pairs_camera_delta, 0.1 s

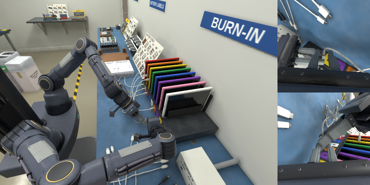R 47 152 660, -22 -15 96, -10 -98 -18, 15. L 23 150 663, 64 72 25, -20 -15 97, 23. Base. Camera 607, 1 -77 -64

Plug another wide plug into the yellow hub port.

R: position x=+0 y=+0 z=+0 grip=-3 | L: position x=+0 y=+0 z=+0 rotation rx=-0.2 ry=+0.2 rz=-0.2 grip=-7
